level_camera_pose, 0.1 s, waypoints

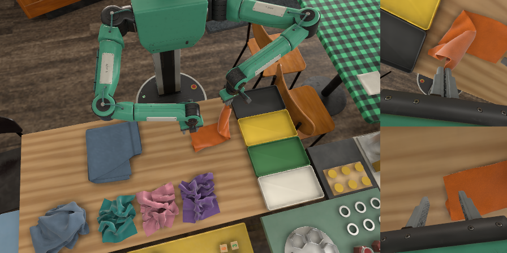R 42 1224 526, 0 100 1, 97 0 24, 56. L 227 1121 636, 0 100 0, -87 0 -49, 2. Base. Camera 1293, 3 91 41, 100 -3 0
R510806381500600501597500524056 L557780409500600500413500451002 B500500500

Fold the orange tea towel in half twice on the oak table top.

L556780409500600500412500452002
